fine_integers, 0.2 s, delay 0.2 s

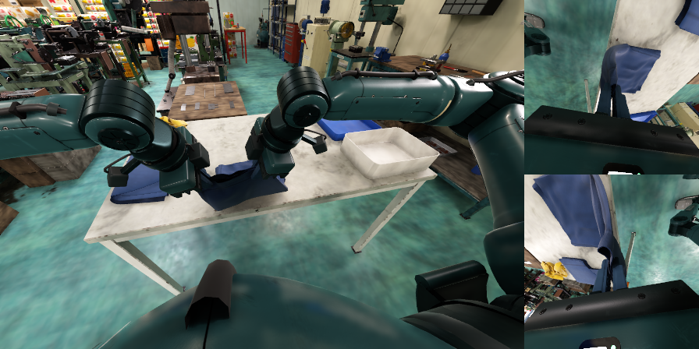R 405 -65 228, 32 27 -91, -94 -4 -35, 6. L 400 48 228, 34 -24 -91, 94 4 34, 5. Base. Head -12 44. Camera 110 -17 509, 70 -15 -69, -21 -98 0
40520,-6501,22817,-19984,18296,-781,601,39995,4817,22817,19191,19161,979,501,0,0,0,-2109,7665

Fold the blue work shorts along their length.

40508,-6488,22930,-19998,18294,-746,519,40017,4818,22916,19188,19166,978,0,18,4,0,-2109,7666
